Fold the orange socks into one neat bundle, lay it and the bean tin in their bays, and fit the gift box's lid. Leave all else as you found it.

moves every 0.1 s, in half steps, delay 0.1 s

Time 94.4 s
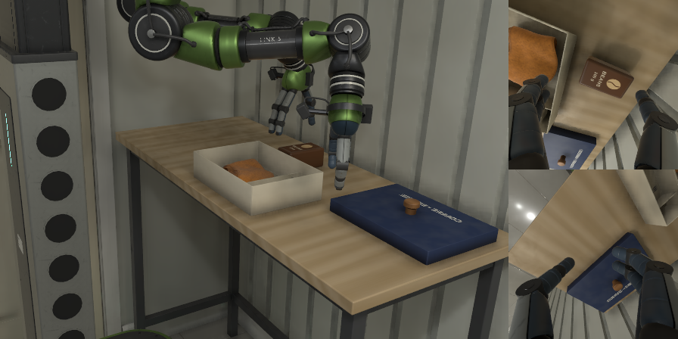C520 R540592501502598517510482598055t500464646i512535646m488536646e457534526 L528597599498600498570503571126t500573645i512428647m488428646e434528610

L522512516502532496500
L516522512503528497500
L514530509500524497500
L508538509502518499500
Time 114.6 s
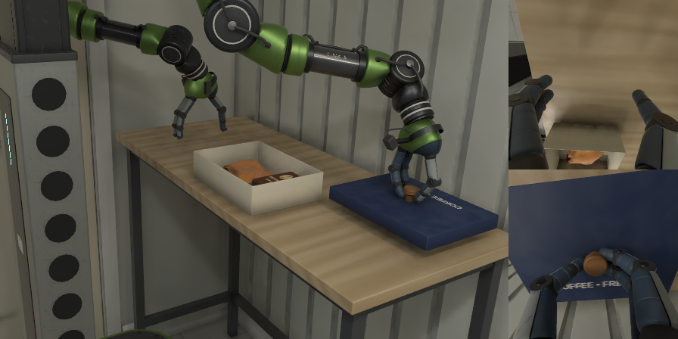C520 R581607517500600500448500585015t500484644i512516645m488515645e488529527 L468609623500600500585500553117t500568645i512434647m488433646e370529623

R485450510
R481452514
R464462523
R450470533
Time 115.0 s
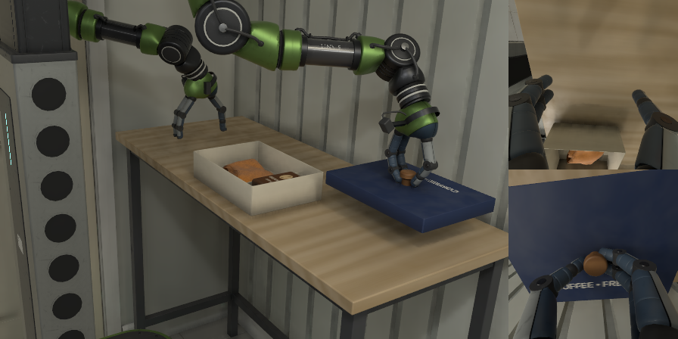C520 R578599519500600500448500585015t500484644i512516645m488515645e483531527 L468609623500600500585500553117t500568645i512434647m488433646e370529623

R429478543
R417482548
R407486552
R403488556
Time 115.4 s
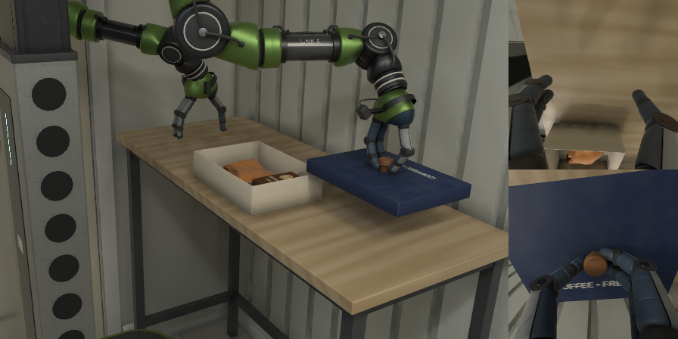C520 R565596527500600500448500585015t500484644i512516645m488515645e471533528 L468609623500600500585500553117t500568645i512434647m488433646e370529623

R403490556
R405492556
R406494553
R406496553
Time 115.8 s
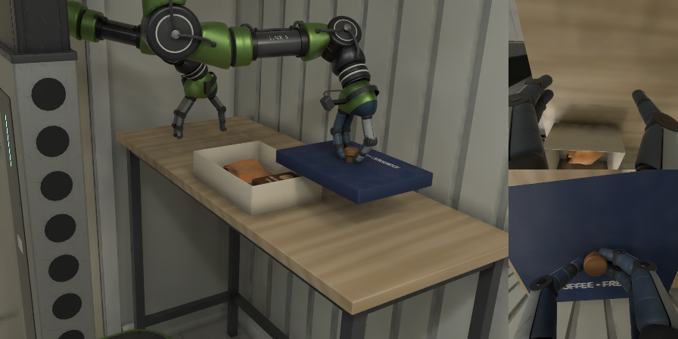C520 R549594537501600500448501585015t500484644i512516645m488515645e458534525 L468609623500600500585500553117t500568645i512434647m488433646e370529623

R400500555501498502500
R397500558
R395500557
R397500552
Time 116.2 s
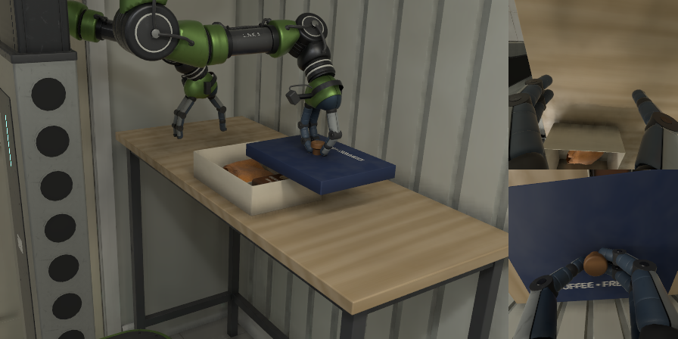C520 R534594545500600500447501585015t500484644i512516645m488515645e450533521 L468609623500600500585500553117t500568645i512434647m488433646e370529623

R402500549
R409502548
R418500545
R425502542
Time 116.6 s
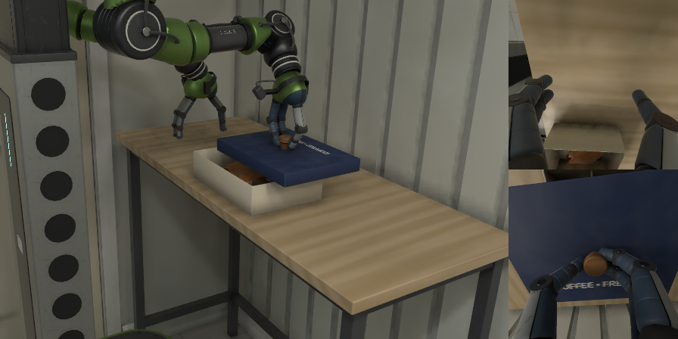C520 R518594554501600500447501585015t500484644i512516645m488515645e444532513 L468609623500600500585500553117t500568645i512434647m488433646e370529623

R441506533
R456510525
R469514519
R475516514
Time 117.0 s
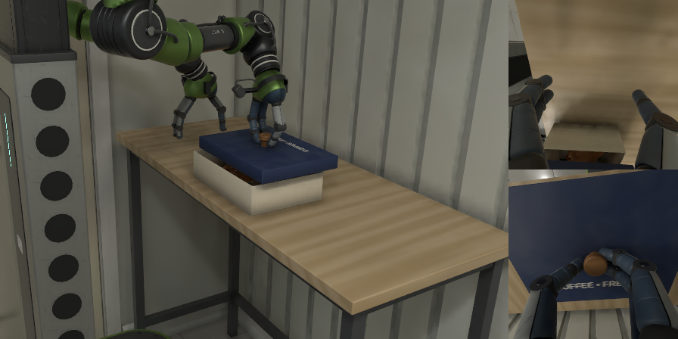C520 R509596559500600500447500585015t500484644i512516645m488515645e445531508 L468609623500600500585500553117t500568645i512434647m488433646e370529623

R479514513
R482510510
R488504508
hold
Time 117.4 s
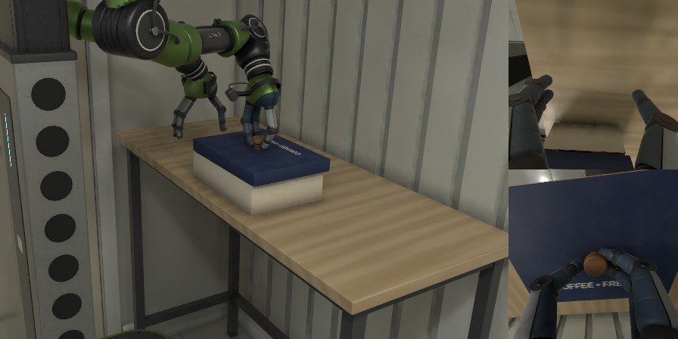C520 R505598562500600500447500585015t500484644i512516645m488515645e446531507 L468609623500600500585500553117t500568645i512434647m488433646e370529623

hold
hold
R496500501
R494502502t500514495i500487495m500488496
R491502502
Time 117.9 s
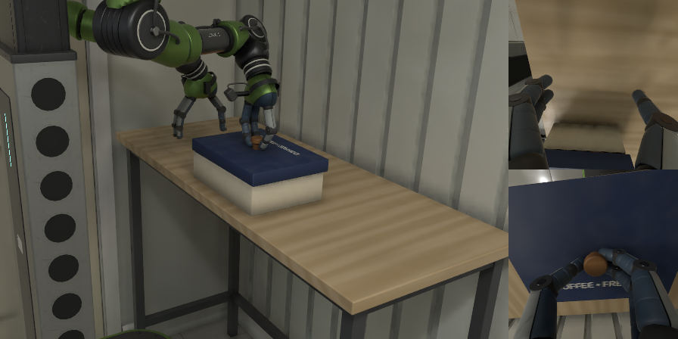C520 R505598562500600500447500585015t500484644i512516645m488515645e446531507 L468609623500600500585500553117t500568645i512434647m488433646e370529623

R491502502
hold
hold
hold
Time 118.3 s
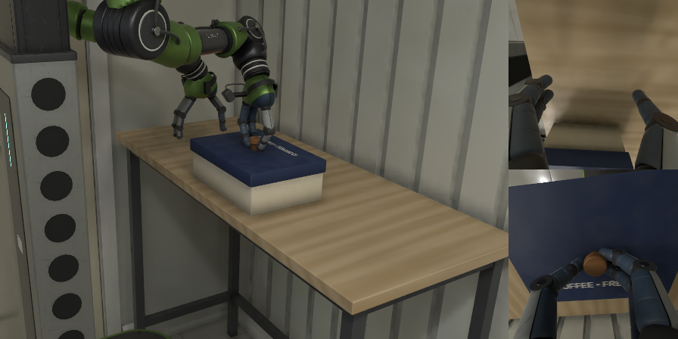C520 R504599563500600500447500585015t500484644i512516645m488515645e447531507 L468609623500600500585500553117t500568645i512434647m488433646e370529623

R497500500500498500500
R497502500
R497506500
R498508501
R498508501
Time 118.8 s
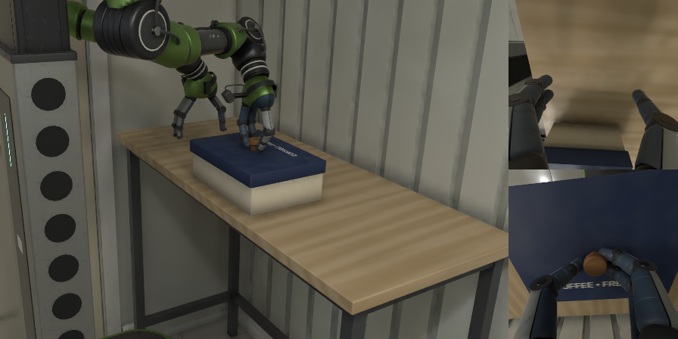C520 R503599563500600500447500585015t500484644i512516645m488515645e447531507 L468609623500600500585500553117t500568645i512434647m488433646e370529623

hold
R498502501
hold
R498500501
hold
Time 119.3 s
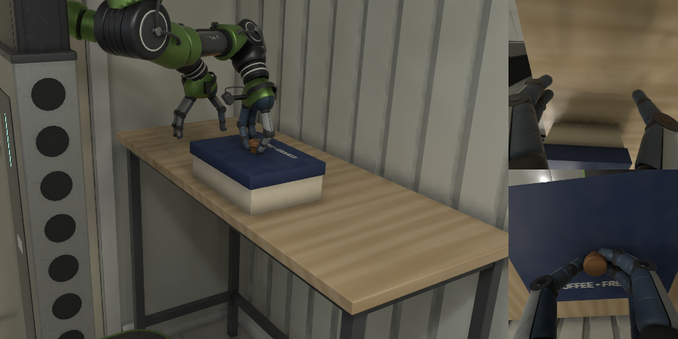C520 R503600563500600500446500584015t500484644i512516645m488515645e447531507 L468609623500600500585500553117t500568645i512434647m488433646e370529623

hold
R500502500
R500504500
R500508500
R497510500
R497510500
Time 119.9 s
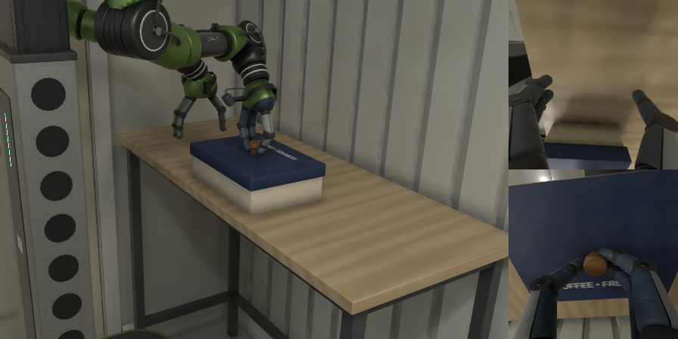C520 R504601563500600500446500584015t500484644i512516645m488515645e447531507 L468609623500600500585500553117t500568645i512434647m488433646e370529623

R497512500
R497510500
R497510500
R498510501
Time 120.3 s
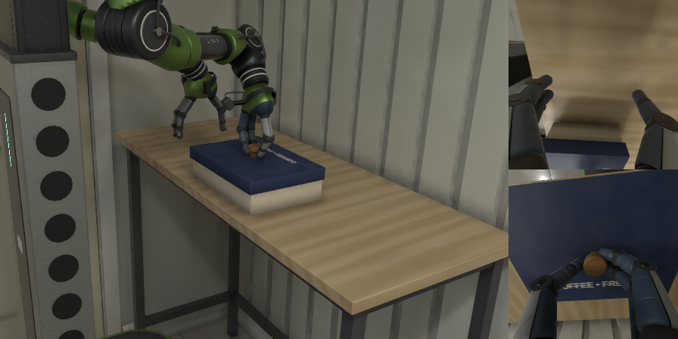C520 R503603563500600500446500584015t500484644i512516645m488515645e447531507 L468609623500600500585500553117t500568645i512434647m488433646e370529623

R500510500
hold
hold
hold
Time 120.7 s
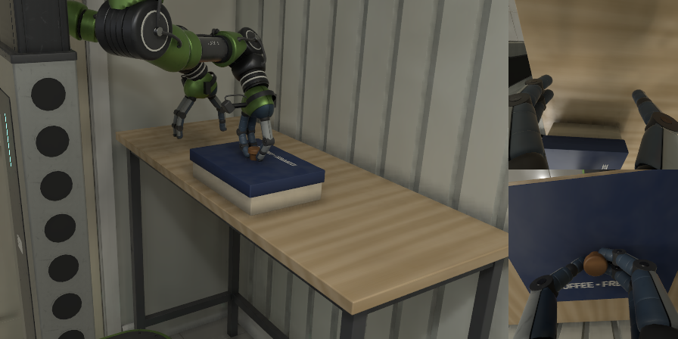C520 R503605563500600500446500584015t500484644i512516645m488515645e447532508 L468609623500600500585500553117t500568645i512434647m488433646e370529623

hold
hold
R499502498
R499504498
R499506498
R499508498
R499510498
hold
R497510500
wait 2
R499512498
R499514498
hold
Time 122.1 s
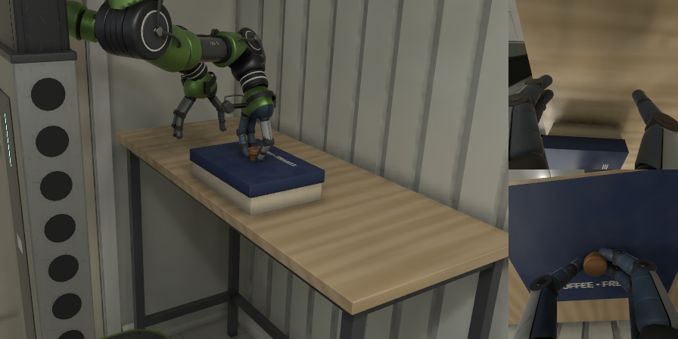C520 R503605563501600500446501584014t500484644i512516645m488515645e448532508 L468609623500600500585500553117t500568645i512434647m488433646e370529623

R499516498t500515493i500488496m500489496
R497518497
hold
R497518497
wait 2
R497514497
R497510497
R497504497
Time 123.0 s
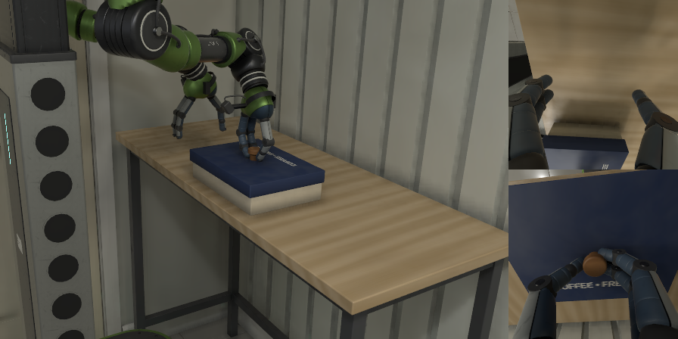C520 R503605563500600500446500584015t500483643i512515645m488514645e447532508 L467609623500600500585500553117t500568645i512434647m488433646e370529623

R497500497
R499498498
R499496498
R499494498
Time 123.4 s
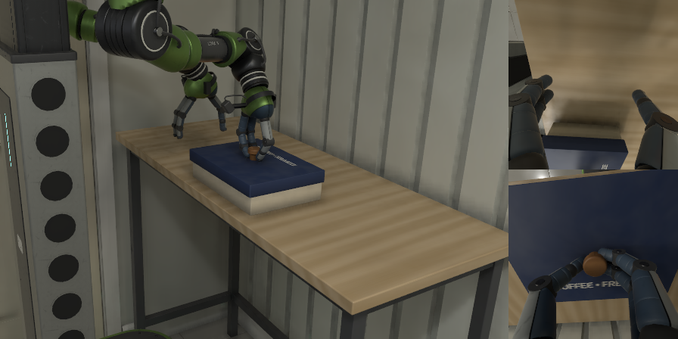C520 R503605563500600500446500584015t500483643i512515645m488514645e447532508 L468609623500600500585500553117t500568645i512434647m488433646e370529623

R499492498
R497492500
R497494500
hold
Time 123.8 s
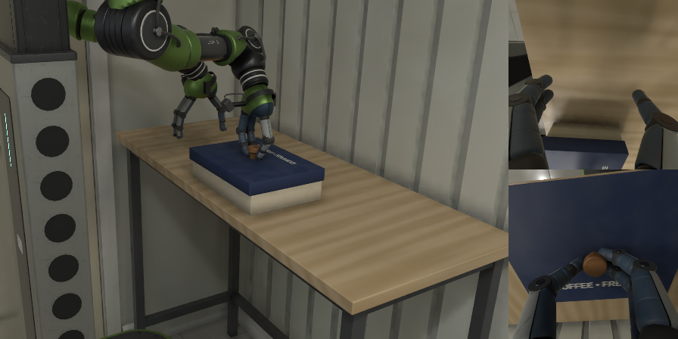C520 R503604563500600500446500584015t500483643i512515645m488514645e447531507 L468609623500600500585500553117t500568645i512434647m488433646e370529623

hold
R499500498
R500504497
R500506497
R502510499
R502510499
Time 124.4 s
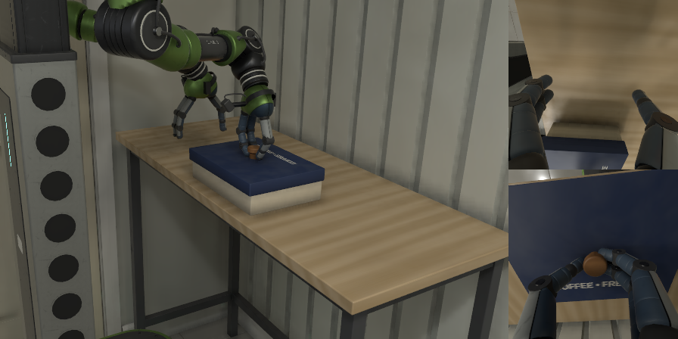C520 R503604563500600500446500584015t500483643i512515645m488514645e447531507 L468609623500600500585500553117t500568645i512434647m488433646e370529623

R500512500
R499516498
R499520498
R500524497
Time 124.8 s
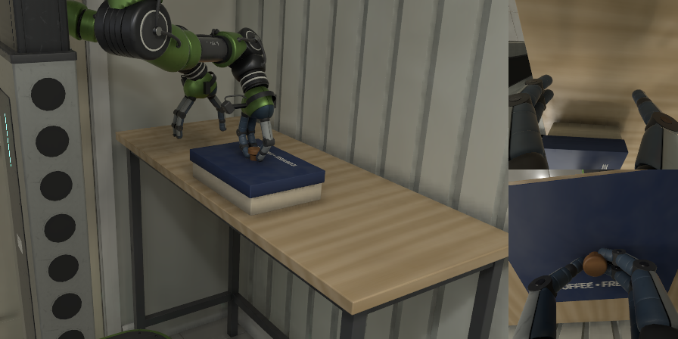C520 R503605563500600500446500584014t500483643i512515645m488514645e447531508 L468609623500600500585500553117t500568645i512434647m488433646e370529623

R500528497
R502530496
R502532496
hold
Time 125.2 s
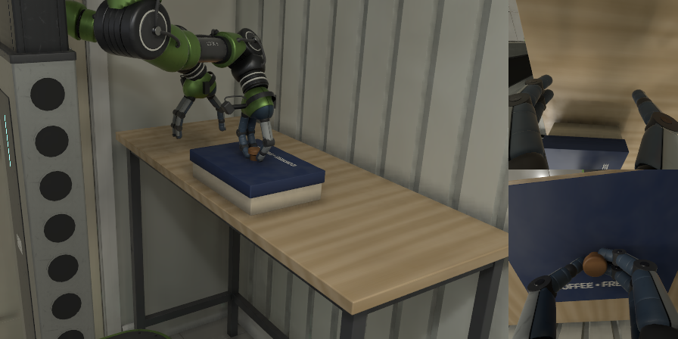C520 R503605563500600500446500584014t500483643i512515644m488514644e447531508 L467609623500600500585500553117t500568645i512434647m488433646e370529623

R502532496
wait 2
R500528497
R500522497
R500514497
R500506497
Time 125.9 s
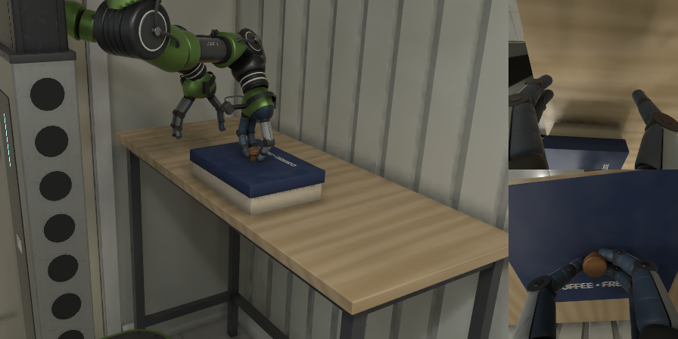C520 R503605563500600500446500584014t500483643i512515644m488514644e447532508 L467609623500600500585500553117t500568645i512434647m488433646e370529623

R500500497
R500498500
R500498500
hold
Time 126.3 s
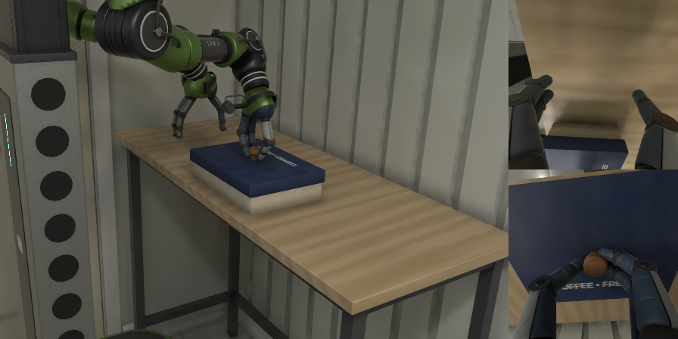C520 R504605563500600500446500584014t500484643i512516645m488514645e447532508 L468609623500600500585500553117t500568645i512434647m488433646e370529623

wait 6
Rt500508497i500494498m500495498
Rt500501500i500499500m500499500
Rt500498500i500501500m500501500
Rt500497500i500503500m500503500
Rt500496500i500504500m500504500
Rt500491501i500511501m500512501
Rt500478502i500523502m500524502
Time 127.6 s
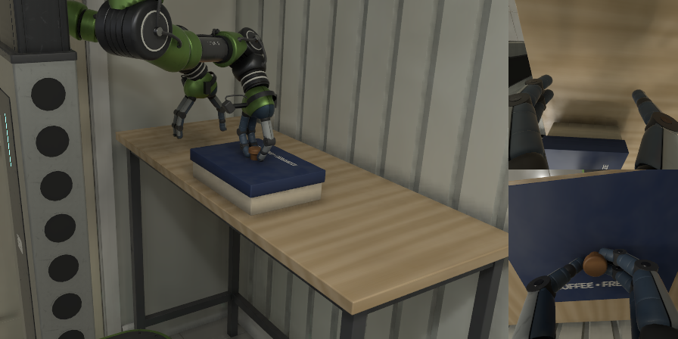C520 R504605563500600500446500584018t500481643i512517645m488516645e447532508 L468609623500600500585500553117t500568645i512434647m488433646e370529623

Rt500469501i500532501m500533501
Rt500472500i500531499m500532499
Rt500489500i500524498m500525498
Rt500502501i500515498m500516498
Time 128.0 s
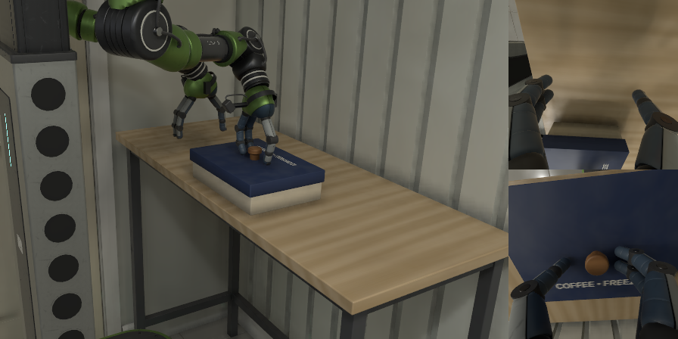C520 R504604563500600500446500584074t500453645i512544646m488544646e447532508 L468609623500600500585500553117t500568645i512434647m488433646e370529623

Rt500507501i500498501m500504500
Rt500507501i500491502m500492502
Rt500514499i500483502m500482502
Rt500521497i500480500m500477500
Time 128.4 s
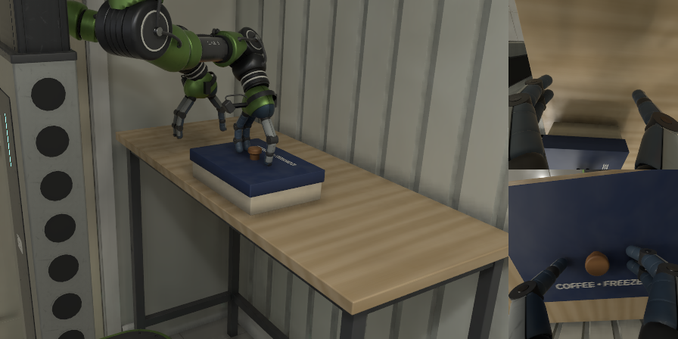C520 R504605563500600500446500584081t500454646i512551646m488553646e447532508 L468609623500600500585500553117t500568645i512434647m488433646e370529623

Rt500520497i500480499m500480499
Rt500492500i500499500m500500501
Rt500485502m500507501
Ri500510501m500510501
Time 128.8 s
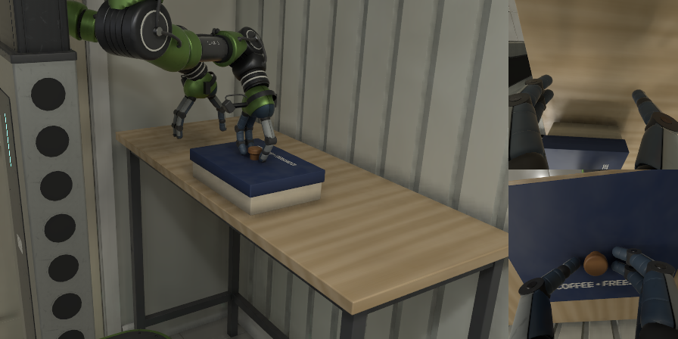C520 R504605563500600500446500584046t500471644i512535646m488534646e447532508 L468609623500600500585500553117t500568645i512434647m488433646e370529623

Ri500507501m500509501
R497502500i500506500m500508500
Ri500505500m500507500
hold
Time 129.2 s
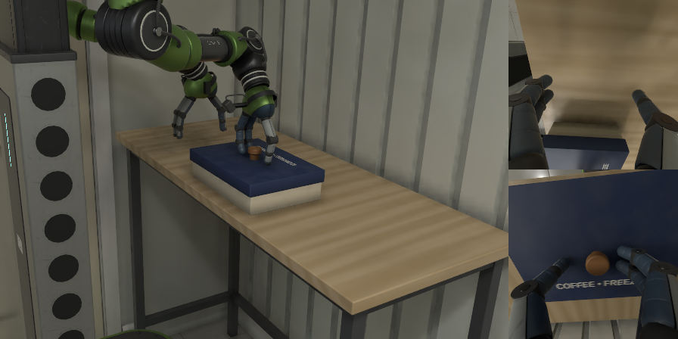C520 R504604563500600500446500584070t500456646i512544647m488543646e447532508 L468609623500600500585500553117t500568645i512434647m488433646e370529623

hold
R499494498
R499484498i500501501
R497472497i500499500m500500501
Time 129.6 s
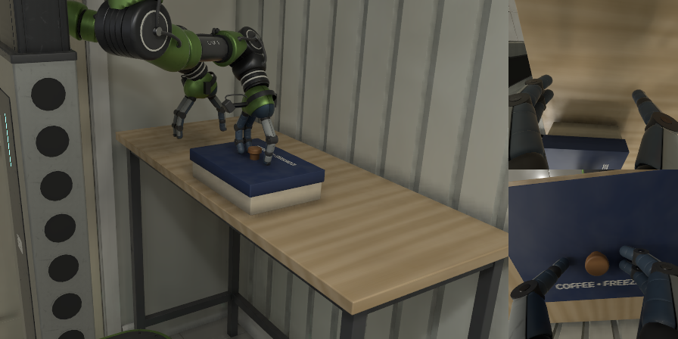C520 R504604563500600500446500584074t500456645i512547647m488547646e447531507 L468609623500600500585500553117t500568645i512434647m488433646e370529623

R499464496i500497500m500497500
R499460496i500497500m500496500
R499458496
R504456486505500503500
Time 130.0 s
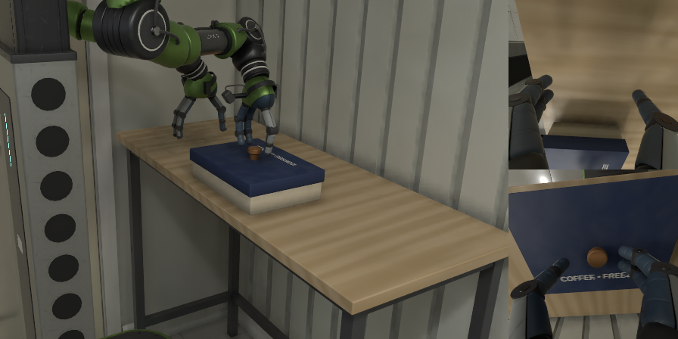C520 R503597562500600500446500584071t500456645i512544647m488544647e446531506 L468609623500600500585500553117t500568645i512434647m488433646e370529623

R510456472511502506500i500499500
R520454456516504510500
R525454446518506511500
R530456440518506511500
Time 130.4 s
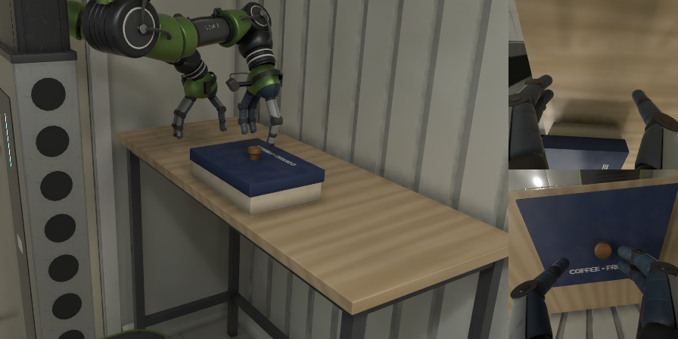C520 R506590557495600508448491585070t500456645i512543647m488543647e440530505 L468609623500600500585500553117t500568645i512434647m488433646e370529623

R534462436515506508500
R536472432510506505500
R538484427
R542492424497504500500
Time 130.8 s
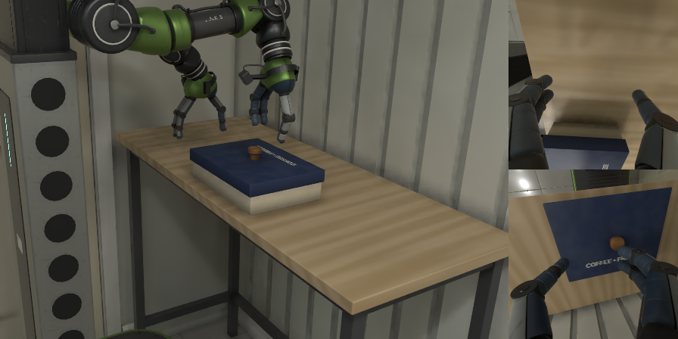C520 R511585547491598515451482585070t500456645i512543647m488543647e434529509 L468609623500600500585500553117t500568645i512434647m488433646e370529623

R547494420496504498500
R551494418495506497500
R551494418
R545496421496504498500
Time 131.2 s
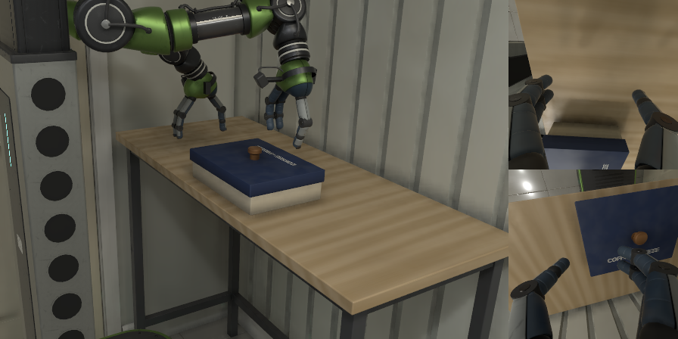C520 R520583532492599514454483587070t500456645i512543647m488543647e433530519 L468609623500600500585500553117t500568645i512434647m488433646e370529623

R541498425496504498500
R533500437
R525500449
R515500468497502497500
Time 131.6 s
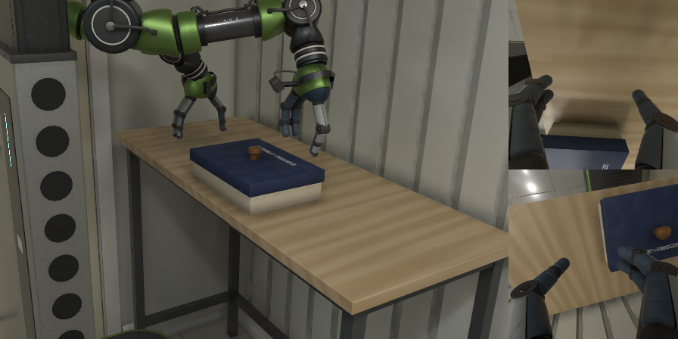C520 R526583522493599514455485588070t500456645i512543647m488543647e436531523 L468609623500600500585500553117t500568645i512434647m488433646e370529623

hold
hold
hold
hold
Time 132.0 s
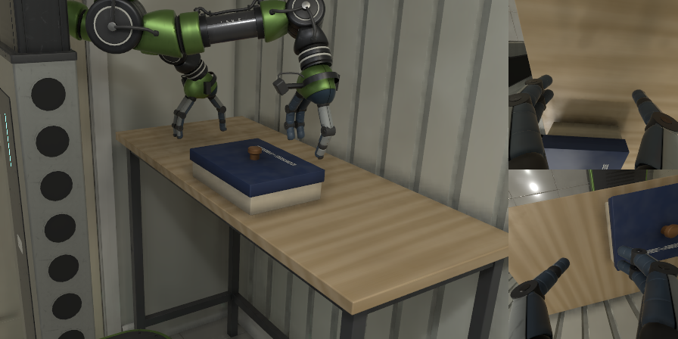C520 R527583519494599513456486588070t500456645i512543647m488543647e437531525 L468609623500600500585500553117t500568645i512434647m488433646e370529623

hold
hold
hold
hold
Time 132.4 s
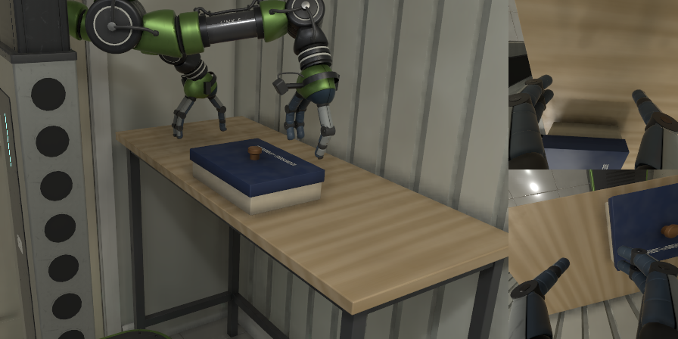C520 R527583519494599513456486588070t500456645i512543647m488543647e437531525 L468609623500600500585500553117t500568645i512434647m488433646e370529623

hold
hold
hold
hold
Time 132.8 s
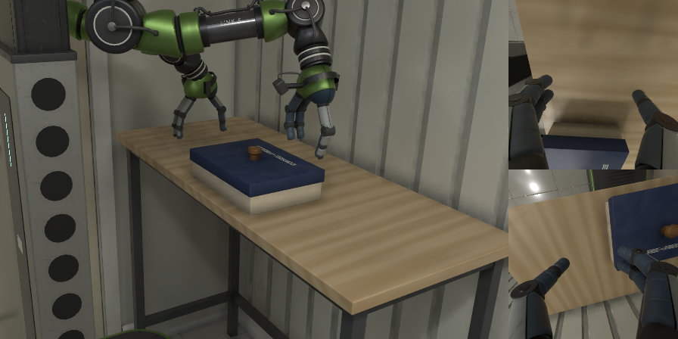C520 R527583519494599513456486588070t500456645i512543647m488543647e437531525 L468609623500600500585500553117t500568645i512434647m488433646e370529623

done
